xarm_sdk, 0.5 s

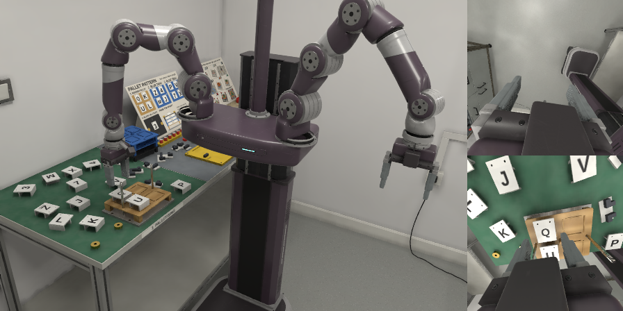R 264 -378 126, 0 0 -100, -100 0 0, 62. L 174 528 323, 0 0 -100, 0 -100 0, 94. Base. Camera 1167 547 817, -80 -42 -43, -48 88 4
right.set_servo_cartesian([264.4, -377.9, 125.8, 180.0, 0.2, -90.1])
right.set_gripper_position(561)
left.set_servo_cartesian([173.5, 528.4, 323.5, 179.9, 0.0, 0.0])
left.set_gripper_position(850)
base.move(0.0, 0.0, 0.0)

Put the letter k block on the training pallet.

right.set_servo_cartesian([274.7, -377.9, 126.1, 179.9, 0.3, -90.1])
right.set_gripper_position(615)
left.set_servo_cartesian([173.6, 528.3, 323.5, 179.9, 0.0, 0.0])
base.move(0.1, 0.0, 0.0)
